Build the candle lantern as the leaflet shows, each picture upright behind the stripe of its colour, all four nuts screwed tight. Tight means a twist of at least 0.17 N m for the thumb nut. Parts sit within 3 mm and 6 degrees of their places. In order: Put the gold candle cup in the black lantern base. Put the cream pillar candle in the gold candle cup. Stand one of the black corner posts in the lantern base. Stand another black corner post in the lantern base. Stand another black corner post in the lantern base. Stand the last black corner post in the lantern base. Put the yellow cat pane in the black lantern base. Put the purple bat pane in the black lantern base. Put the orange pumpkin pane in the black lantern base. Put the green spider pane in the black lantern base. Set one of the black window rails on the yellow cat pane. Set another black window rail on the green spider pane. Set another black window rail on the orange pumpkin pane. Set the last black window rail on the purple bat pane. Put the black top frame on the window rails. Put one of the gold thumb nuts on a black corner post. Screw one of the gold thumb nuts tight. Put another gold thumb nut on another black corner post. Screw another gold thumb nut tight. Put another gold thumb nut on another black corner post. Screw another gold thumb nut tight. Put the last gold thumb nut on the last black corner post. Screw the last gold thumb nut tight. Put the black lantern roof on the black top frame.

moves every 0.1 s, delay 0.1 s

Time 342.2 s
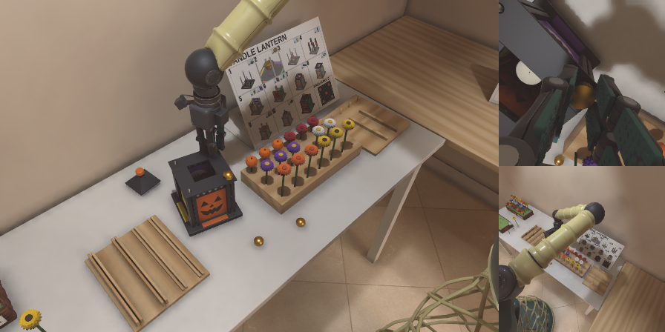C546 R473675436500600500569500573021e561546479

R500499500500550500500
R500499500500551499500
R500499499500550499500e487481488
R500499500500550500500e484474484
R500499500501551500500
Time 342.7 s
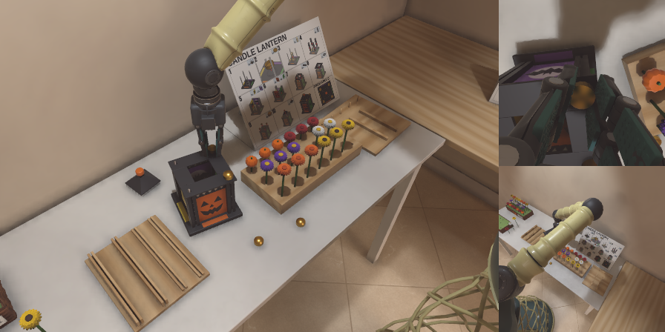C546 R473675436500600499599500486021e556539475

R500498500501552499500
R500498500500553500500
R500498500500553500500
R500498500500553500500
R500499500500552500500
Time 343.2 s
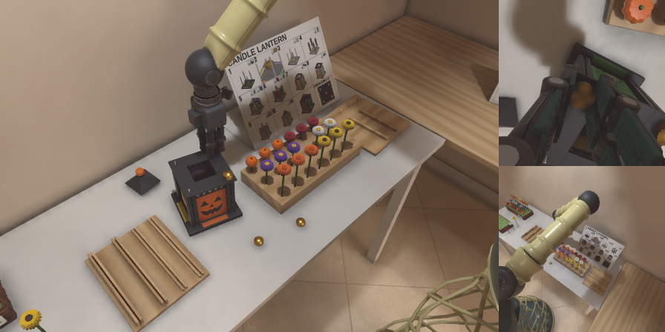C546 R473675436500600500542500409021e553534471

R500498500500552499500e490488489
R500498500500553499500
R500498500500553500500
R500498500501553500500
R500498500501553500500
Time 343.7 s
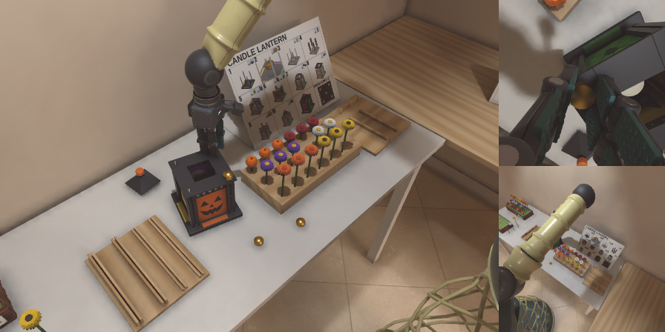C546 R473675436500600499447499415021e548527465

R500498500501555500500e486483481
R500498500500556500500
R500498500500556499500e483482476
R500498500500556499500
R500498500501557500500
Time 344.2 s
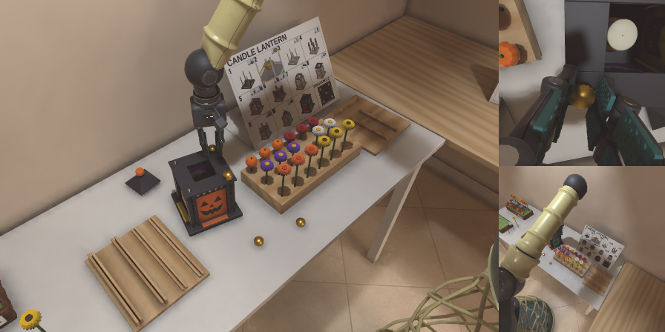C546 R473675436500600499400500501022e540519454

R500498500501545500500
R500498500501524499500
hold
hold
R500498500500510500500
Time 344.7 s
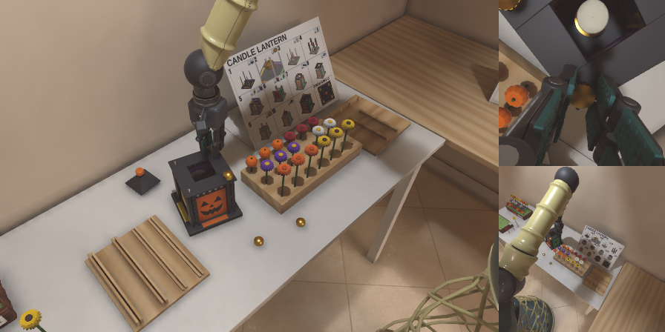C546 R473675436500600500409500541021e536515448

R500498500500518500500
R500498499500514501500
hold
hold
R500498499500500500514
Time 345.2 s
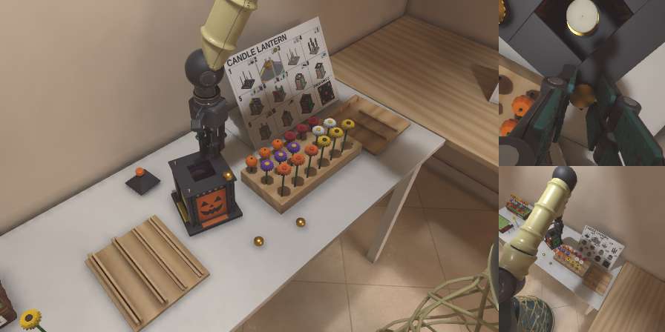C546 R473675436500600500417500556022e535514445

hold
hold
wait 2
R500500500
hold
hold
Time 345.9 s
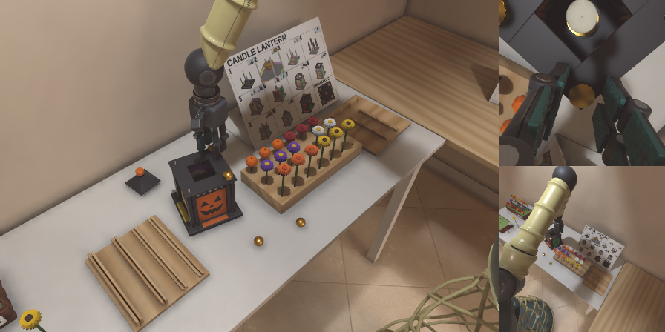C546 R473674436500600500417500556036e535514446

R502487499500498500500
R505476497500493500534
R517478491500477500500
R530489485500461500500
R534497482500453500500
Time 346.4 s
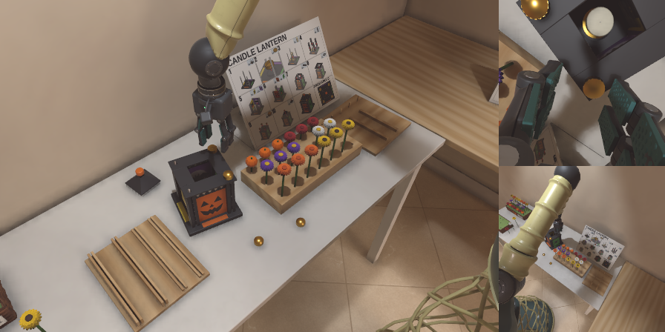C546 R481667433500600500403500526070e543507449

R534500480500451500500
R534501479500451499500
R535500479500451499500e511496507
R536502480500451500500e509496505
R536503479500451500500
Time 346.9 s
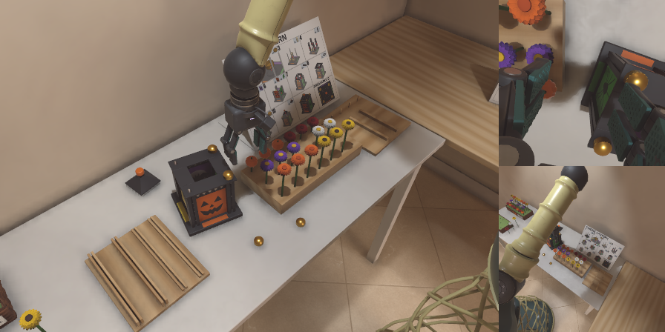C546 R499667422500600500423500437070e550505454

R535503479500451500500
R535503480500452499500
R536503480500452499500
R536503479500452499500
R535503479500452500500
